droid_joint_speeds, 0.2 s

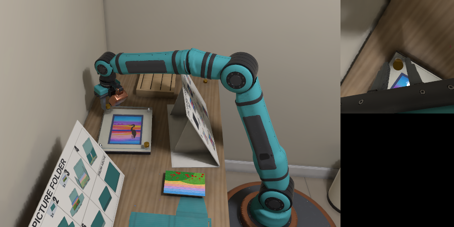R joints -29 21 84 -3 69 -155, 782 388 58, 11 1 -99, 9 -100 0, 34. Base. Camera -342 1015 1001, 59 -53 -61, -65 -76 4

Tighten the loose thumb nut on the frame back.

[0.03, 0.11, -0.17, 0.12, 0.34, -0.42, 0.70, 0.000, 0.000, 0.00]
